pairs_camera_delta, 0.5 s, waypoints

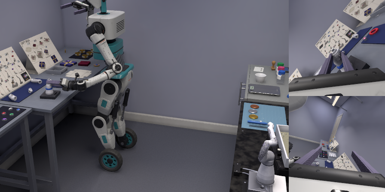R -581 -660 2828, -55 39 -74, -82 -40 40, 128. L -677 -93 2641, -94 -9 33, 29 32 90, 35. Base. Camera 1041, 0 -92 -39

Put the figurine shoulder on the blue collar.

R: position x=+0 y=+0 z=+0 | L: position x=+0 y=+17 z=+7 rotation rx=+0.1 ry=+0.9 rz=-2.0 grip=-10 | base forward=+0 left=+0 turn_left=+0.0
